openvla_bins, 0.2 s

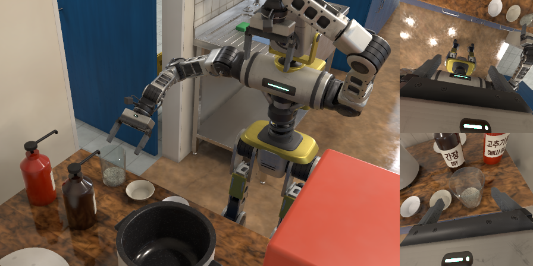R -263 41 1452, -45 86 -24, -86 -34 39, 110. L 186 -202 1177, -5 81 59, -85 -34 40, 110. Camera 1923, 5 -81 -59

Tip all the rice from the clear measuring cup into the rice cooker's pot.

116 148 121 128 128 128 255 128 128 128 128 128 128 255
